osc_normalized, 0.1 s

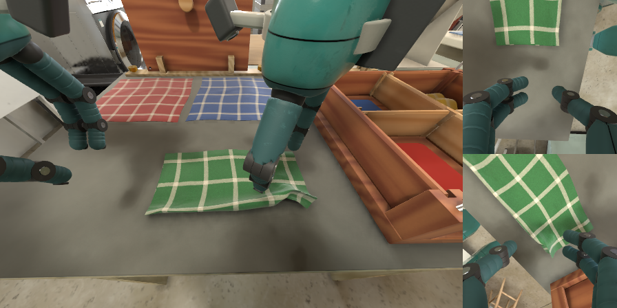R 305 -52 91, -1 0 -100, 85 -53 -1, 59, tips 0 -39 146, 12 37 147, -12 37 147. L 299 174 102, 0 0 -100, -100 -2 0, 30, tips 0 24 146, 12 -23 147, -12 -23 147. Base. Head 0 48. Camera 187 0 225, 67 0 -74, 0 -100 0

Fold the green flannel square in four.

[0.012, 0.023, -0.017, -0.001, 0.002, -0.098, 0.06, 0.000, 0.000, 0.000, 0.000, 0.000, 0.000, 0.000, 0.000, 0.000, 0.000, 0.000, 0.000, 0.000, 0.000, 0.000, 0.52, 0.000, 0.000, 0.000, 0.000, 0.000, 0.000, 0.000, 0.000, 0.000, 0.000, 0.000, 0.000, 0.000, 0.000]
